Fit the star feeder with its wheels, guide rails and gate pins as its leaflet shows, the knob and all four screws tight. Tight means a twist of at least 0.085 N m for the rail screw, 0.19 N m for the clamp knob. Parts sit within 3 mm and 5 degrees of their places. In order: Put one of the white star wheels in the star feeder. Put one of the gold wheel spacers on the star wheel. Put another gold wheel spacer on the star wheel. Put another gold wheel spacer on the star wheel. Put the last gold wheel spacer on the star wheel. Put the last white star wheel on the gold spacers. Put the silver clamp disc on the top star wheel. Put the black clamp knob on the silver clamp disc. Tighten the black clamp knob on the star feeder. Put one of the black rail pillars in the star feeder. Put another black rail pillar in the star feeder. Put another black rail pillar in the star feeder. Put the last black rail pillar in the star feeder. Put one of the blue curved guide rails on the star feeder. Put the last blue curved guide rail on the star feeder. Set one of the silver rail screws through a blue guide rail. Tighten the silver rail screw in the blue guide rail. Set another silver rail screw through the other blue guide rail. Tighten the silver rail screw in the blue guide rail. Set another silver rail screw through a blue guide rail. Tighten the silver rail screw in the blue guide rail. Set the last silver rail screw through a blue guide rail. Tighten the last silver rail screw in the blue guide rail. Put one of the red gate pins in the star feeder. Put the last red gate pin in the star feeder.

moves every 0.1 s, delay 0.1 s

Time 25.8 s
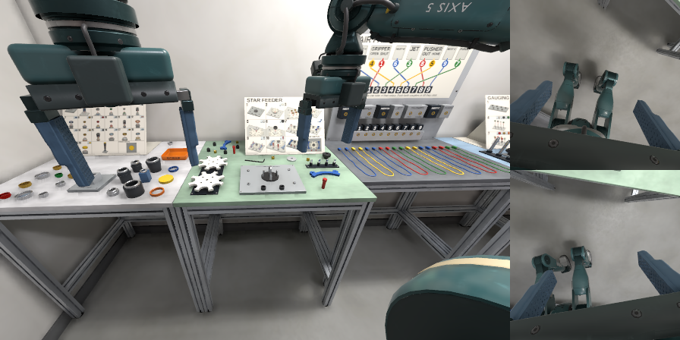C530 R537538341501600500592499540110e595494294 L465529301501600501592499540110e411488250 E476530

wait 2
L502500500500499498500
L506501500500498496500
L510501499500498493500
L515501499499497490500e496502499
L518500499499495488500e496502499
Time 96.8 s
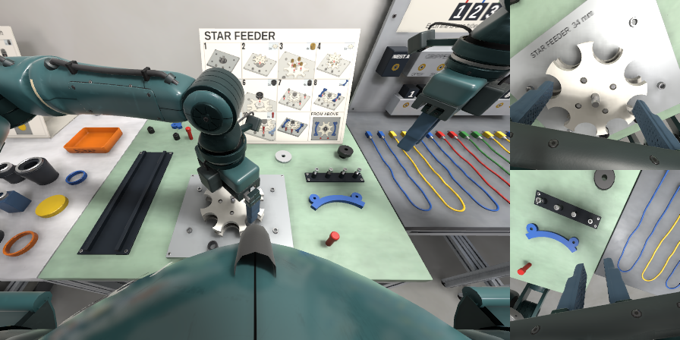C549 R573558315500600500583500556024e626528270 L488581302500600500571500429107e413526307 E500549

L521485528500495501461
L529492540500493501500
L534498547500493500500e535497509
L535501548501492500500
L535500548501492500500
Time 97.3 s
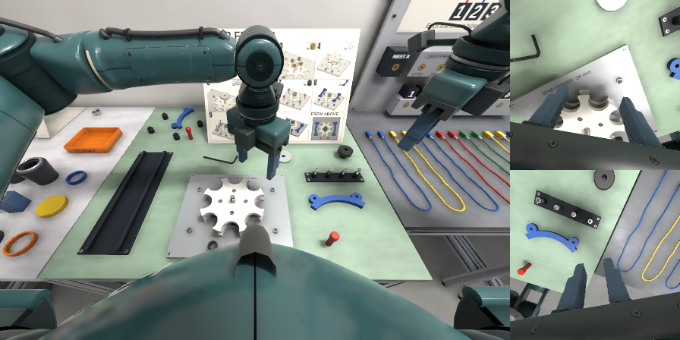C549 R573558315501600500583500556024e626528270 L503576321500600499578500438066e426523311 E500549

L534500548501492500500
L531502544501492499500
L526507536501494499500
L517512524501496500500
L508515512
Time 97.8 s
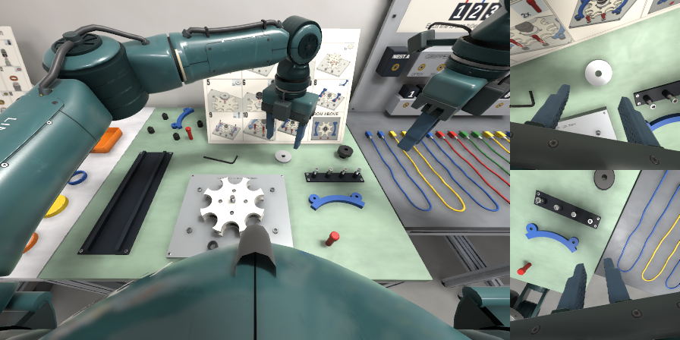C549 R573558315501600500583500556024e626528270 L519577343500600499586500449066e449526313 E500549

L503513505
L501507501
L500502500
hold
hold
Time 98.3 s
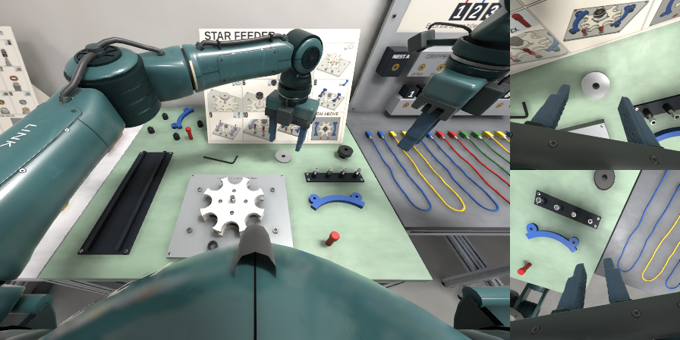C549 R573558315500600500583500556024e626528270 L521582345499600499586500449066e453529313 E500549

L500508499
L500516498501500499500e496503501
L500520499e496506501
L500520499
L500518499
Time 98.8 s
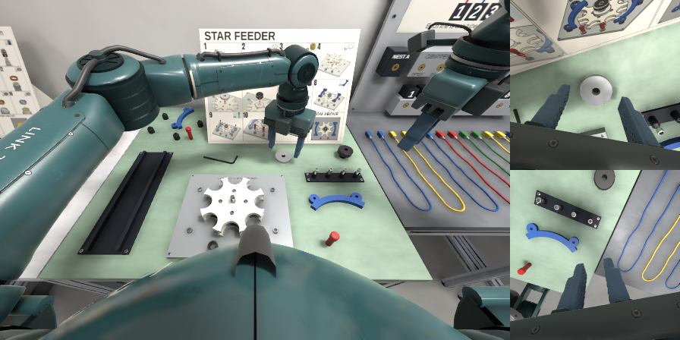C549 R573558315500600500583500556024e626528270 L521589345500600500586500450066e452531313 E500549

L500514500
L500508500
hold
hold
L500499500500500500472
hold
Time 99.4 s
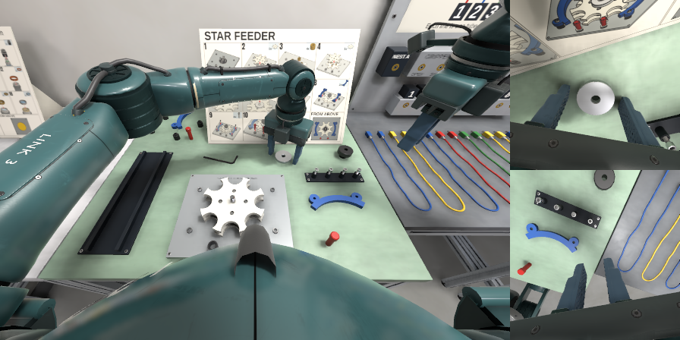C549 R573558315500600500583500556024e626528270 L521594345500600500586500450066e452534313 E500549

hold
hold
hold
hold
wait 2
L500490500
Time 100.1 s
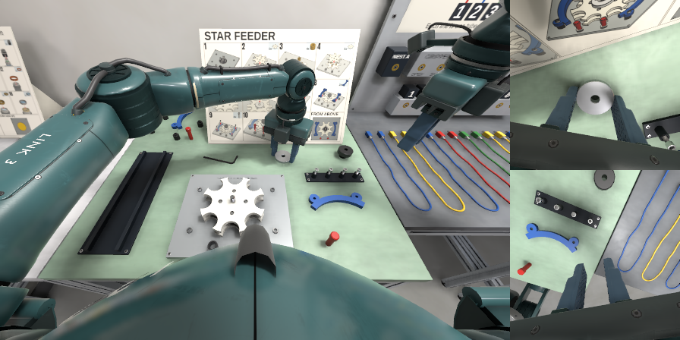C549 R573558315500600500583500556024e626528270 L521593345500600500586500450046e452534313 E500549

L499480498
L491477488
L481478475
L473480464e462484499
R500500500 L469482457e458483496
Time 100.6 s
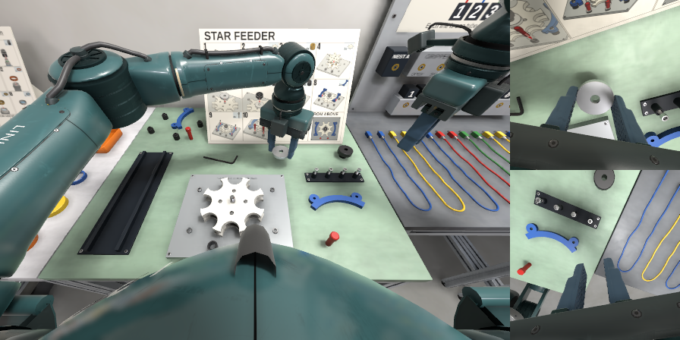C549 R573558315500600499583500556024e626528270 L516584339501600501586500449046e445529313 E500549

L467483454
L466482454498500501500
L466482454
L467484455
L471490461
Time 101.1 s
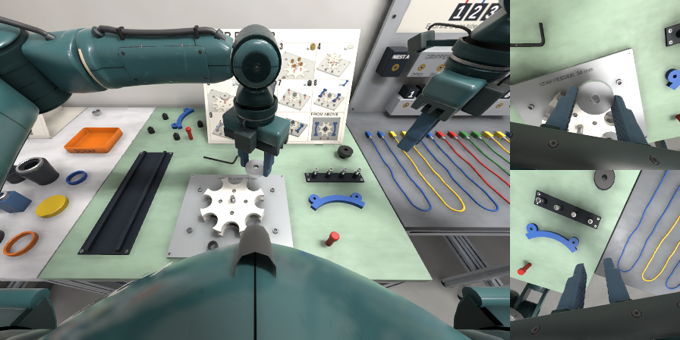C549 R573558315500600499583500556024e626529270 L499574315500600501586500449046e423522310 E500549

L477498469
L487507482
L495512493e495503499
L499509498e499501500
L500503499
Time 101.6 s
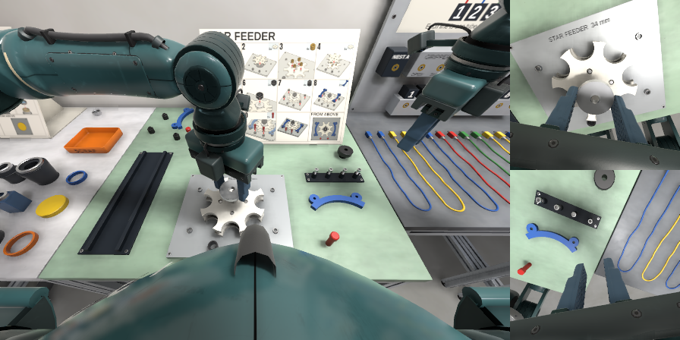C549 R573558315500600499583500556024e626529270 L488575302500600500586500449046e413521306 E500549

hold
hold
L500501500
L500502500
L500503500
L500503500
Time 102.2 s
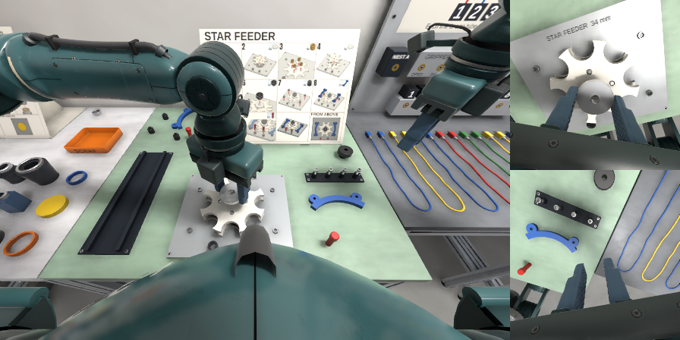C549 R573558315500600500583500556024e626529270 L488576301500600500586500449046e413522306 E500549

L500503500
L500504500
L500505499
L500506499
L500506500
